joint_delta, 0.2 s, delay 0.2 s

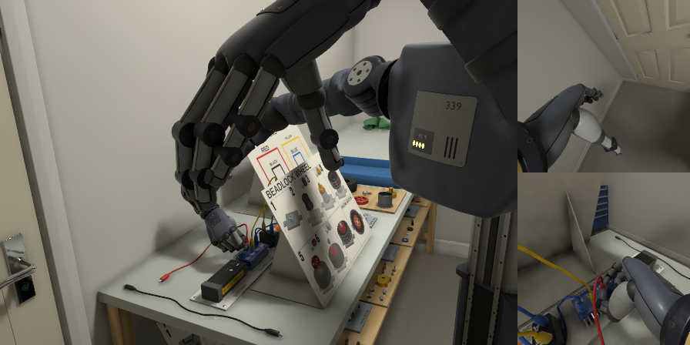R joints 38 71 -77 64 -43 86 94, 292 -448 52, -59 24 -77, 34 94 3, 2, tips 18 34 106, 18 57 108, 7 45 63, -10 43 56, -22 42 51. L joints 81 34 -33 96 53 -115 35, 575 236 502, 0 0 -100, -100 0 0, 96, tips 15 12 123, 21 -106 124, 4 -106 125, -13 -107 122, -28 -104 102. Torso joints 829. Camera 718 513 600, -42 -86 -31, -89 45 -4

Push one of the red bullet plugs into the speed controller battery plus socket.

R495485498478499500489498t500504498i501493496m500500500r500500500l501499500 L501499499499499500500500
